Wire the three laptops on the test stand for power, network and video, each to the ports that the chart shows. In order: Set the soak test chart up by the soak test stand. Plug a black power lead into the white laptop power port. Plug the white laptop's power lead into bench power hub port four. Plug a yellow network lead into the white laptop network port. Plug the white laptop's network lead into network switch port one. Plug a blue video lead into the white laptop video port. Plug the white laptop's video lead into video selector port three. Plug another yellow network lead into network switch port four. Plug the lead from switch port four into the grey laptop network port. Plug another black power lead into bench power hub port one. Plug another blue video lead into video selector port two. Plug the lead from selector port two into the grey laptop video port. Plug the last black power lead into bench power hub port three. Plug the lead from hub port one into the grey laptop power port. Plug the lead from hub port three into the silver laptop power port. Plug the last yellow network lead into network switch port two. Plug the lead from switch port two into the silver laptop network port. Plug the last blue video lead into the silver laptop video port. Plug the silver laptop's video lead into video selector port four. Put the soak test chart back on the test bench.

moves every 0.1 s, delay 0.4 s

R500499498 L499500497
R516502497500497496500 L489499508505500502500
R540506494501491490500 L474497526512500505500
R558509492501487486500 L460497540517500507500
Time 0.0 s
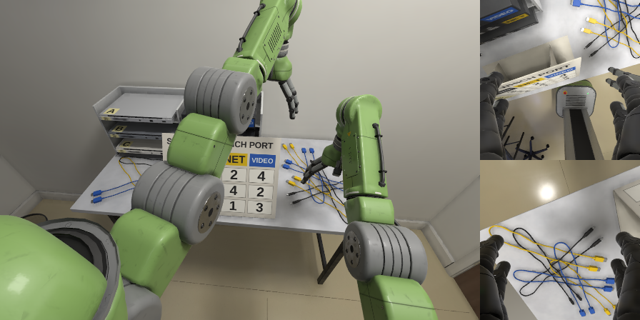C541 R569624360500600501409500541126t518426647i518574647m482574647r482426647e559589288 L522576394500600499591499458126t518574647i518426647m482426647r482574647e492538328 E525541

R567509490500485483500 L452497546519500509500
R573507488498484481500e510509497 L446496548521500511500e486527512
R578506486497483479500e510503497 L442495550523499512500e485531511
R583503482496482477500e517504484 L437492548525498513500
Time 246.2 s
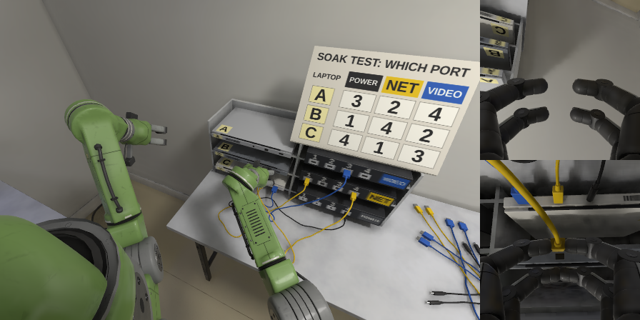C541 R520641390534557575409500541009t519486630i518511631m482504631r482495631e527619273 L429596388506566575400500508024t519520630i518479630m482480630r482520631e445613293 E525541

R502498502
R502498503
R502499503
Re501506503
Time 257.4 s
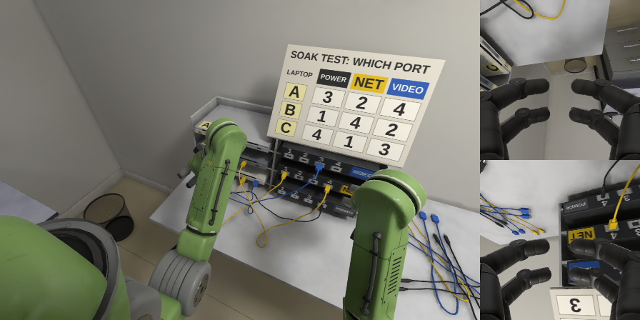C541 R584615332542576550423500564020t518482631i518518630m482518631r482482631e553626251 L462620369454581536438499422022t519519631i518481631m482481630r482519631e470614286 E525541

B500430501
B500430500
B500430500
B500431500
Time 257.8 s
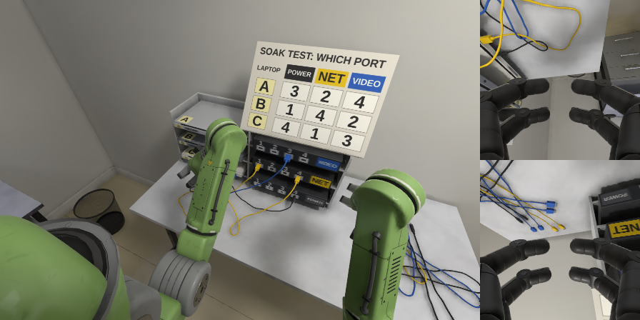C541 R584615332542576550423500564020t518482631i518518630m482518631r482482631e553626252 L462620369454581536438499422022t519519631i518481631m482481630r482519631e470614286 E525541

B500434500
B499437500
B500441501
B500446501
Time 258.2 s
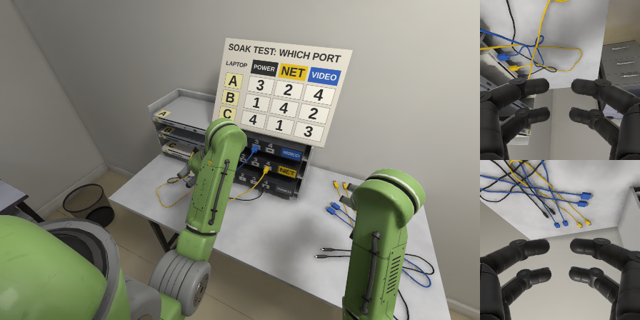C541 R584615332542576550423500564020t518482631i518518630m482518631r482482631e556626250 L461620369454581536438499422022t519519631i518481631m482481630r482519631e473614285 E525541

B500451500
B500457500
B500464500
B500471500
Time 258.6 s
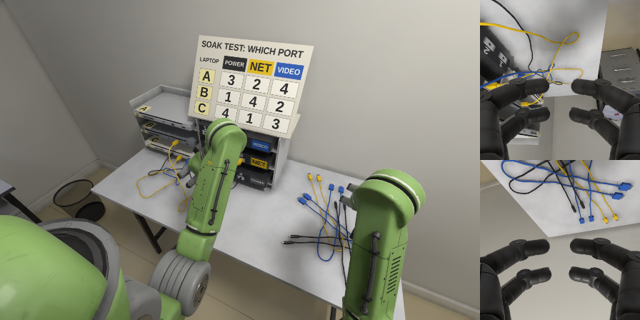C541 R584615332542576550423500564020t518482631i518518630m482518631r482482631e552626252 L461620369454581536438499422022t519519631i518481631m482481630r482519631e469614287 E525541

B500479500
B500487500
B499494500
hold
